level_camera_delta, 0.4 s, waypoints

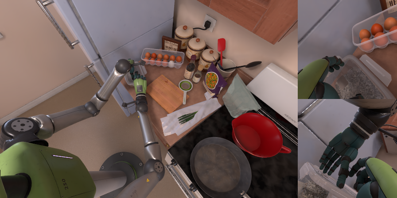R -129 757 538, -6 51 86, -4 -86 51, 44, tips 14 5 118, 15 86 118, 6 44 74, -10 40 66, -22 39 60. L -161 758 590, 7 100 1, 13 0 -99, 96, tips 17 25 116, 21 -118 116, 4 -119 118, -13 -120 114, -28 -115 94. Camera 830, -7 89 45, 100 8 0

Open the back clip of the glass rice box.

R504490488501500500496t502505499i500500500m500500499r500500500l501500501 L499507499499499500500t498500500i500499499m500500500r498504502l500499499
